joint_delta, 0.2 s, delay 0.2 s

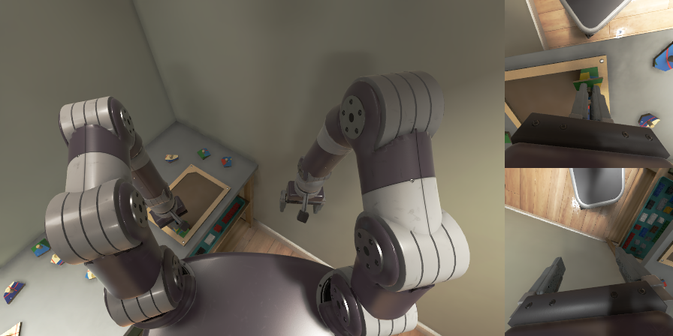R joints -14 17 26 124 0 13 14, 328 -123 922, 0 0 -100, 0 100 0, 94. L joints 22 22 51 109 5 -2 13, 290 282 822, 0 0 -100, -65 76 0, 11. Torso joints 735. Base. Camera 14 5 1599, 56 3 -83, 6 -100 0

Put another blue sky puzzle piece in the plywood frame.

R500500500501503500497500 L417539493448548518533489 B500500500
